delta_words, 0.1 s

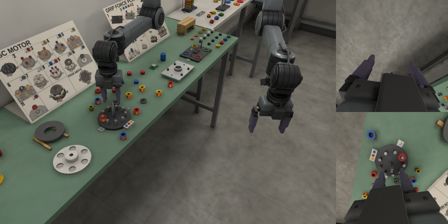R -205 678 863, 0 100 0, -100 0 -3, 42. L 354 643 674, 0 100 0, -100 0 0, 94. Base. Camera 788, 2 65 76, 100 -3 0

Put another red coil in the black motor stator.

R right 15 away 6 cw 8 L right 0 B500500500
